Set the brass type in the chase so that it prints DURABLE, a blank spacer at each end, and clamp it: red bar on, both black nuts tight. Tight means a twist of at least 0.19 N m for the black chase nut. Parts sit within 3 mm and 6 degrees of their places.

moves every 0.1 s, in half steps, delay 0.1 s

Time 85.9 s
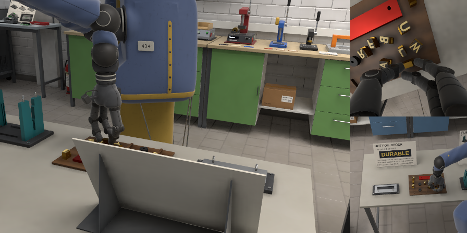C520 R450611500500600500428500569006t500479677i515522679m485493664e351482515

Rt500503500
R501498503t500504500
Rt500505499
Rt500506498
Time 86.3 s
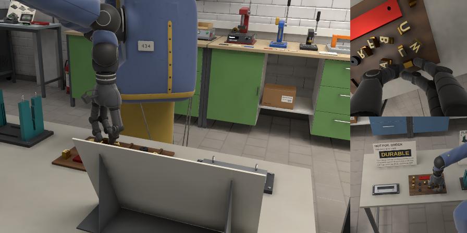C520 R450610500500600500428500569005t500480677i515521681m485493664e351482515

Rt500505497
hold
hold
R501488503
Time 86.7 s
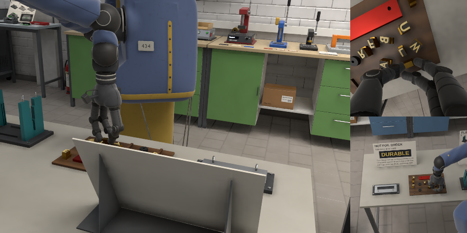C520 R450610500500600500428500569004t500481676i515521681m485493664e351482515

R501476503e492488512
R501462503t500499501
R501454503500506500500
R496466504500534500500
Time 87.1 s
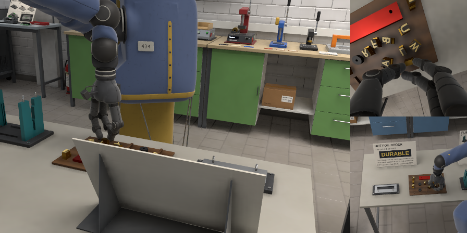C520 R450605501500600500428500570003t500481676i515519681m485493664e350478518

R490482506500566500500e479504510
R482492509500582500500e477508511
R479494510500582500500e471512513
R476496513502582501500e466516514
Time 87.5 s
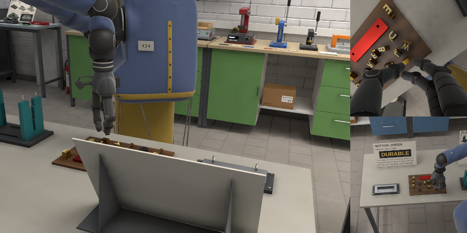C520 R447601501500600500469500595004t500480677i515518680m485493664e345479521

R476496513502584501500e468516515
R477500511500584500500e471518514
R478502509500584500500e471518513
R480504508500582500500e475518510
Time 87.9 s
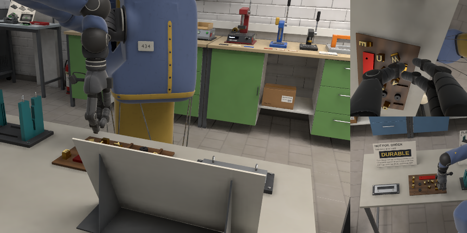C520 R441602503501600500531500595004t500480677i515518680m485493664e339482524

R485508508500576500500e481518506
R493520505500548500500
R501530503
R503530504
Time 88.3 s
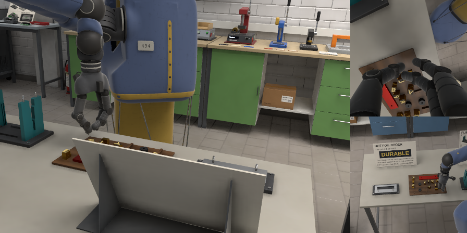C520 R438605504500600500569500572004t500480677i515518680m485493664e338486523

R501522503500500500500
R501514503
R501508503
hold
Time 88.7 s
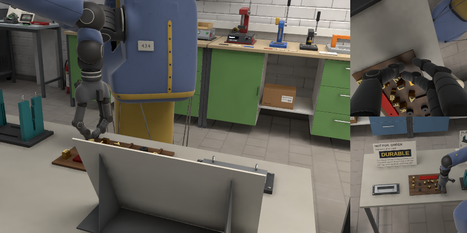C520 R438610504500600500569500572004t500480677i515518680m485493664e338488522

hold
hold
Rt500494500i500505500
Ri500504500
Ri500504500
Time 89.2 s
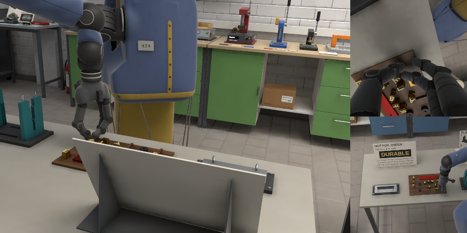C520 R438611504501600500569500572007t500477677i515519680m485493664e338488522

Ri500505500
Ri500505501
Ri500505501
hold
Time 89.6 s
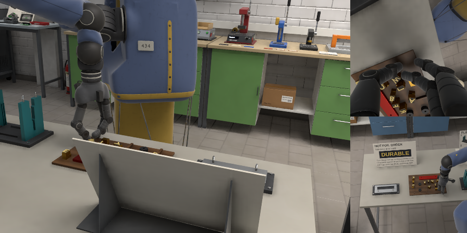C520 R438610504501600500569500572012t500474677i515524680m485493664e338488522

Ri500501502
Ri500497501
Ri500496501
Ri500495500
Ri500494499
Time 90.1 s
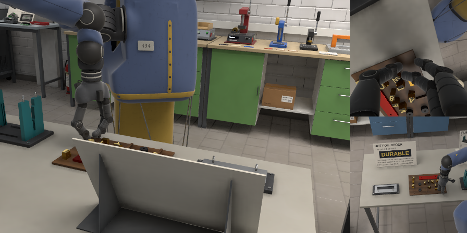C520 R439610505501600500569499572011t500474677i515522681m485493664e338488522

R500498500i500496499
R500486500i500499499
R501470503i500503500
R503452504i500504500e493474519
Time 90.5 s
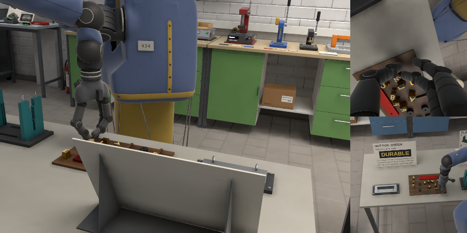C520 R438608504501600500569500572010t500474677i515520680m485493664e337487523

R503446504499494502500i500504500e493472519
R504462506499466502500i500504500e496486512
R503486508500436500500i500504499e495500506
R503498508502424501500e497500501
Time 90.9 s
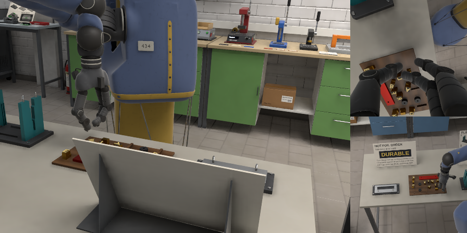C520 R439600505500600500550500587012t500474677i515525680m485493664e337482526

R502502510499420502500
R504502511499420502500i500499499e496502500
R505500513500420500500e496500503
R505500513500420500500i500499499e496502503
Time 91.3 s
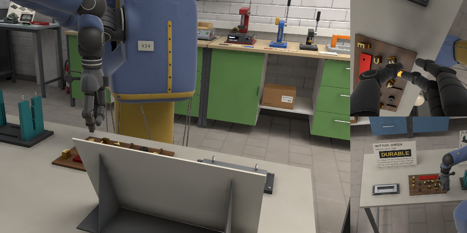C520 R439601507500600500492500600013t500474677i515525679m485493664e338481525

R503502513500420500500e497504501
R502502510500422500500e497504501
R503502508500428500500e497504501
R502500505498454499500
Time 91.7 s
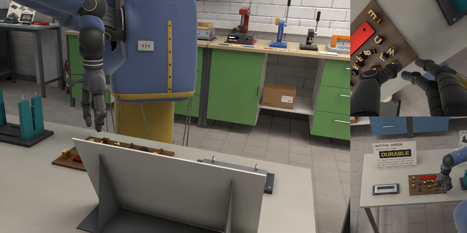C520 R439602509500600501438500579012t500474677i515524678m485493664e338481525

R501498503498484499500
hold
hold
Rt500506500i500498500m500503503
hold
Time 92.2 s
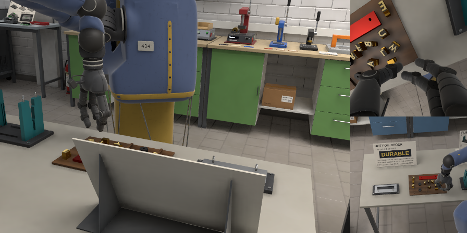C520 R439602509501600500433500574012t500474677i515524678m485493664e338481526

hold
hold
hold
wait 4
R542498469499498502500
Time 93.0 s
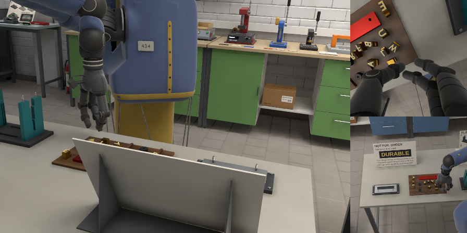C520 R439602509501600500433500574007t500480677i515523678m485496667e338481526

R578500442501494503500
R564500456
hold
hold
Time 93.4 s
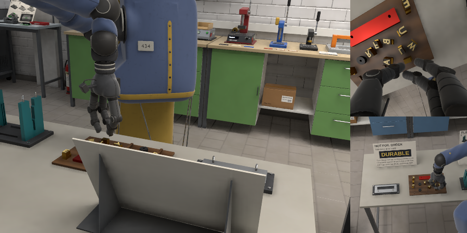C520 R450603500499600501431498572007t500480677i515523678m485496667e350479518

hold
R502498501498500499500
Re500498500
R504498502
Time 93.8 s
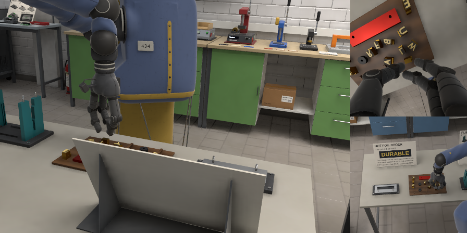C520 R450603500500600500431500572007t500480677i515523678m485496667e350479518

hold
Rt500494500i500502500m500497497
hold
hold
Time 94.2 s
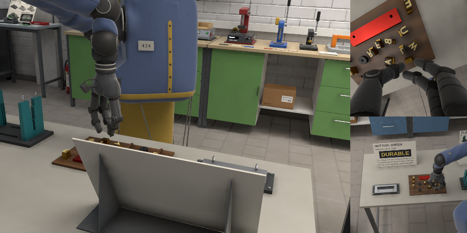C520 R450602500500600500431500572010t500477677i515523678m485494665e350478518

hold
hold
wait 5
R501504503
R500512504
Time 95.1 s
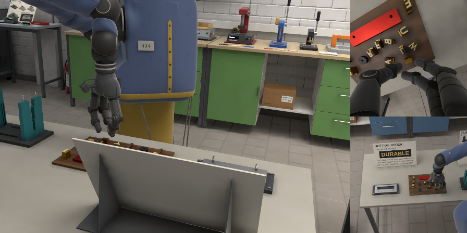C520 R450603500500600500431500572012t500474677i515524678m485493664e350478518

R500522504
R501528503
R504528502
R504522502
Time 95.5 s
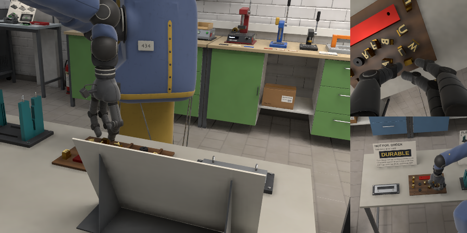C520 R449608500500600500431499572012t500474677i515524678m485493664e351482515

R501510503
hold
hold
hold
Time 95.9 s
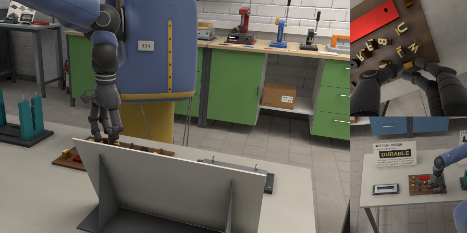C520 R450611500500600500431500572012t500474677i515524678m485493664e351483515

Rt500506500i500496501
hold
hold
Ri500496500
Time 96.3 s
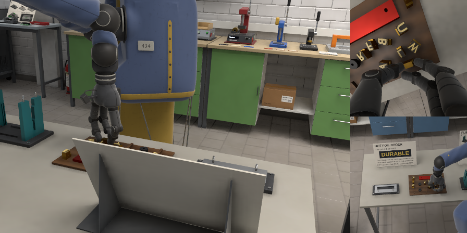C520 R450611500500600500431500572006t500479677i515522679m485493664e351483515

Rt500502499i500496500
Rt500503499i500496501
Rt500504498
Rt500505498i500495500
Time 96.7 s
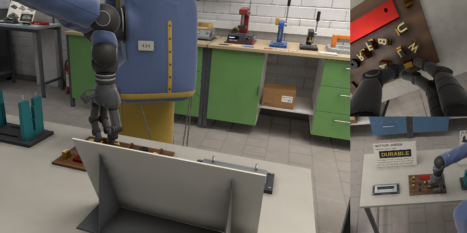C520 R450610500500600500431500572005t500479677i515520681m485493664e351483515

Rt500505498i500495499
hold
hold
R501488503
